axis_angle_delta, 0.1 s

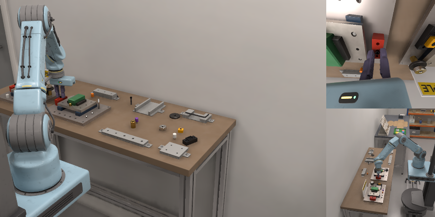R 514 338 57, 0 0 -100, -30 95 0, 14. Base. Camera -611 -850 743, 78 45 -43, 50 -87 0

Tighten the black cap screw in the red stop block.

position: -0.3 -0.1 -0.1; rotation: 0.00 0.00 1.00 25.8
